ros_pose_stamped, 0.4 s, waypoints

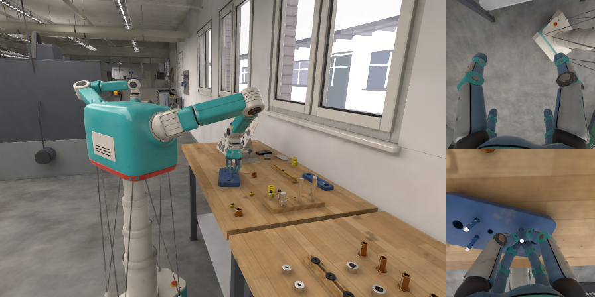R 404 -293 59, -3 0 -100, -99 -16 3, 2, tips 0 -6 123, 9 0 122, 0 9 124, -7 0 123. L 290 400 278, 0 0 -100, 0 -100 0, 126, tips 0 73 123, 73 0 123, 0 -73 123, -73 0 123. Base. Camera -614 -1068 529, 74 62 -26, 64 -77 1
right_pose: {position: {x: 0.4043, y: -0.2925, z: 0.0593}, orientation: {x: 0.762, y: -0.647, z: -0.012, w: 0.010}}
right_gripper: {position: 0.0021}
right_thumb: {thumb_x: 0.0000, thumb_y: -0.0064, thumb_z: 0.1235}
right_index: {index_x: 0.0090, index_y: 0.0000, index_z: 0.1223}
right_middle: {middle_x: 0.0000, middle_y: 0.0091, middle_z: 0.1239}
right_ring: {ring_x: -0.0067, ring_y: 0.0000, ring_z: 0.1227}
left_pose: {position: {x: 0.2903, y: 0.4002, z: 0.2775}, orientation: {x: 1.000, y: 0.000, z: -0.001, w: 0.000}}
left_gripper: {position: 0.1261}
left_thumb: {thumb_x: 0.0000, thumb_y: 0.0727, thumb_z: 0.1231}
left_index: {index_x: 0.0728, index_y: 0.0000, index_z: 0.1231}
left_middle: {middle_x: 0.0000, middle_y: -0.0728, middle_z: 0.1231}
left_ring: {ring_x: -0.0728, ring_y: 0.0000, ring_z: 0.1231}
base: {forward: 0.0000, left: 0.0000, turn_left: 0.000}

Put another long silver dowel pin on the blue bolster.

right_gripper: {position: 0.0037}
right_thumb: {thumb_x: 0.0000, thumb_y: -0.0080, thumb_z: 0.1237}
right_index: {index_x: 0.0107, index_y: 0.0000, index_z: 0.1225}
right_middle: {middle_x: 0.0000, middle_y: 0.0109, middle_z: 0.1242}
right_ring: {ring_x: -0.0085, ring_y: 0.0000, ring_z: 0.1229}
left_pose: {position: {x: 0.2907, y: 0.4003, z: 0.2769}, orientation: {x: 1.000, y: 0.000, z: -0.001, w: 0.000}}
base: {forward: -0.0002, left: 0.0000, turn_left: -0.001}
